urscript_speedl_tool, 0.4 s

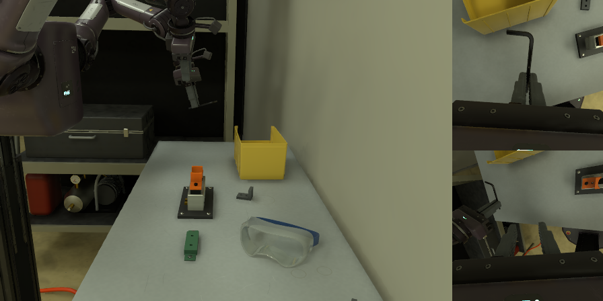R -108 111 1089, 3 87 50, -4 50 -87, 34. L -100 238 1286, 27 95 -15, -33 -6 -94, 4. Base. Camera 460, 1 30 95, 100 -2 0

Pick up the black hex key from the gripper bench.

speedl(in_tool([0.000, -0.001, 0.000, 0.00, 0.00, 0.00]), a=5) # right
rq_move(176) # right
speedl(in_tool([0.031, 0.049, -0.017, -0.19, 0.20, 0.63]), a=5) # left
rq_move(255) # left
set_base([0.000, 0.000, 0.000])
